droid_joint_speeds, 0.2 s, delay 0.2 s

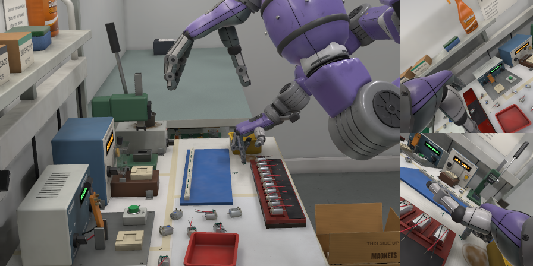R joints 89 82 -103 108 1 -23 88, 470 -377 12, 19 1 -98, 98 6 19, 0, tips 120 34 39, 18 45 124, 6 44 74, -10 40 66. L joints 94 42 -21 108 53 -115 31, 534 264 370, 0 0 -100, -100 0 0, 96, tips 15 12 123, 21 -106 124, 4 -106 125, -13 -107 122. Torso joints 405. Base. Camera 492 1248 570, 6 -96 -28, -100 -5 -3

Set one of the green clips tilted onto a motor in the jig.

[0.13, 0.08, -0.01, 0.10, 0.30, -0.02, -0.28, 0.99, 0.000, 0.000, 0.000, 0.000, 0.000, 0.000, 0.000, 0.000, 0.000, 0.000, 0.000, 0.000, 0.00, 0.00, 0.00, 0.00, 0.00, 0.00, 0.00, 0.00, 0.000, 0.000, 0.000, 0.000, 0.000, 0.000, 0.000, 0.000, 0.000, 0.000, 0.000, 0.000, 0.000, 0.000, 0.000, 0.00]
